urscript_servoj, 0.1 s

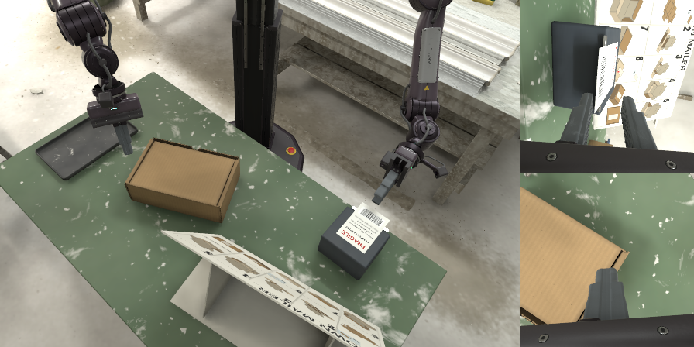R joints 83 43 -103 87 -46 -10 98, 608 -159 976, 38 23 -89, 55 -83 2, 0. L joints 26 62 -78 57 38 34 172, 564 447 914, 87 -44 -23, 20 -10 97, 29. Torso joints 850. Base. Camera 1128 254 1690, -59 -10 -80, -21 98 3
servoj([1.4544, 0.7493, -1.7972, 1.5258, -0.8015, -0.1699, 1.7019]) # right
rq_move(255) # right
servoj([0.4595, 1.0829, -1.3630, 0.9951, 0.6713, 0.5949, 3.0081]) # left
rq_move(189) # left
set_torso([0.850])
set_base([0.000, 0.000, 0.0000])

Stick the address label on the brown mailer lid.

servoj([1.4576, 0.7308, -1.7873, 1.5029, -0.8382, -0.1491, 1.7391]) # right
rq_move(254) # right
servoj([0.4343, 1.0427, -1.3292, 0.9488, 0.6863, 0.6119, 3.0059]) # left
rq_move(195) # left
set_base([0.000, 0.000, 0.0001])
